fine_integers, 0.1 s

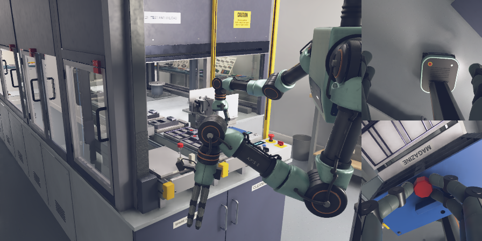R 497 -624 285, -1 1 -100, -90 -43 0, 21, tips 0 -19 145, 12 18 146, -12 19 147. L 429 229 310, 13 1 -99, 2 -100 0, 126, tips 0 75 145, 12 -74 147, -12 -74 147. Base. Camera 278 989 798, 25 -92 -29, -97 -26 0
49663,-62384,28521,-26593,16697,134,2079,0,-1950,14538,1151,1773,14647,-1152,1904,14726,42854,22943,30987,-31294,-241,-2029,12610,0,7514,14544,1152,-7409,14653,-1152,-7409,14653,0,0,0

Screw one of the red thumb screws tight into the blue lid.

49659,-62249,29860,-26553,16759,115,2611,0,-2250,14538,1151,2173,14647,-1152,2304,14726,42832,22998,30986,-31303,-243,-2053,12610,0,7515,14544,1152,-7410,14652,-1152,-7410,14652,-2,-5,2
